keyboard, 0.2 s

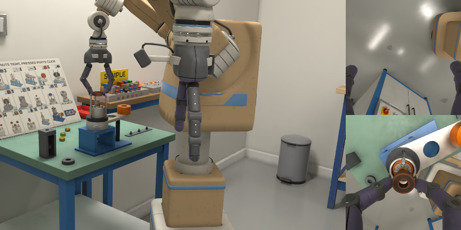R -243 263 1343, 0 100 0, 91 0 41, 27, tips 0 -22 146, 0 22 147. L 31 187 618, 0 100 0, -13 0 99, 126, tips 0 75 146, 0 -74 147. Base. Camera 473, 1 24 97, 100 -5 0

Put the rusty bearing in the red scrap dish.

R> r18 x15
